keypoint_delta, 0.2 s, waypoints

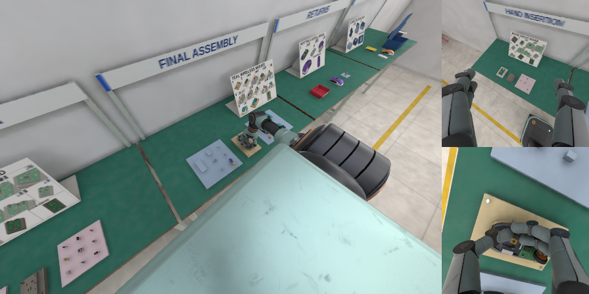R 161 784 544, -13 99 -6, -89 -9 44, 2, tips 0 -12 130, 12 2 129, -12 13 131. L -450 113 -134, -70 68 22, 41 14 90, 126, tips 0 75 145, 12 -74 147, -12 -74 147. Base. Head -42 56. Camera 814, 0 83 56, 100 0 0

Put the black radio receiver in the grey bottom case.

R500500500496500502504501498i500500500 B500500500
